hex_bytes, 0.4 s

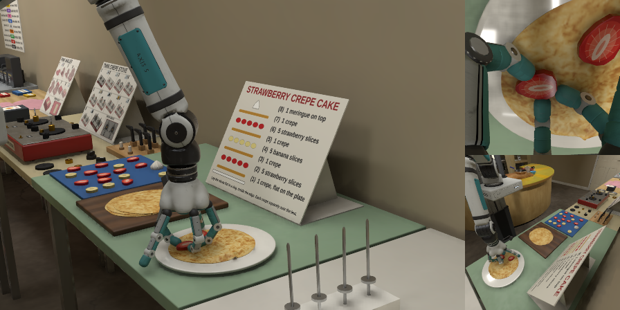R -121 529 1250, 0 100 0, 88 0 -47, 28, tips 0 -25 132, 105 -34 136, 12 17 132, -12 16 132, -106 -34 136. Base. Camera 544, -2 26 97, 100 6 0

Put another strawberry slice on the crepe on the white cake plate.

8067FC80C800800800D3E8007D881080080080081380880D7F280080580F80E817800800800
